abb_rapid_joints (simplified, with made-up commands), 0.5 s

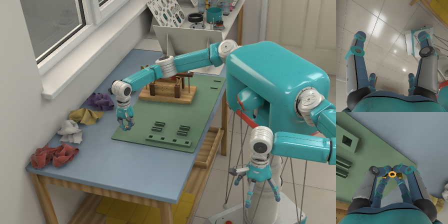R joints 60 49 -45 68 70 -94 80, 567 -359 64, 0 0 -100, 57 -82 0, 12, tips 0 -11 123, 12 0 122, 0 15 124, -14 0 123. L joints 66 92 -52 117 -77 93 -18, 385 397 215, 0 0 -100, 51 -86 0, 126, tips 0 73 123, 73 0 123, 0 -73 123, -73 0 123. Torso joints 404. Base. Camera 1036 1161 1224, -34 -75 -57, -89 45 -6
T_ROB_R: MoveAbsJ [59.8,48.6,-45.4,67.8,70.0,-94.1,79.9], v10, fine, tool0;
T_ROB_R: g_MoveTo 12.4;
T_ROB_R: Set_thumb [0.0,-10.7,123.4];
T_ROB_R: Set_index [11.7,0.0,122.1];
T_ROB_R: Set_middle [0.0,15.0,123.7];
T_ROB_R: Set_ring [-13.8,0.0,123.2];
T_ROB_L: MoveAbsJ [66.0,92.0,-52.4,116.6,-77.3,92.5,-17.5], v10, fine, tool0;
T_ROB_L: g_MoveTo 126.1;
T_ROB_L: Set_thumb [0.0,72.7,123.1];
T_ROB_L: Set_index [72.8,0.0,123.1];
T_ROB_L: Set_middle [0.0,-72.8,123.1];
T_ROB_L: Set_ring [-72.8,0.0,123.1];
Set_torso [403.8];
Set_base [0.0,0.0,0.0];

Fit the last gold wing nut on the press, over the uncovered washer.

T_ROB_R: MoveAbsJ [56.3,56.4,-42.9,82.0,74.2,-97.9,72.9], v150, fine, tool0;
T_ROB_R: g_MoveTo 0.0;
T_ROB_R: Set_thumb [0.0,-1.2,118.7];
T_ROB_R: Set_index [1.7,2.0,117.1];
T_ROB_R: Set_middle [-2.0,-2.0,114.7];
T_ROB_R: Set_ring [2.2,2.0,114.3];
Set_base [0.1,0.0,0.0];
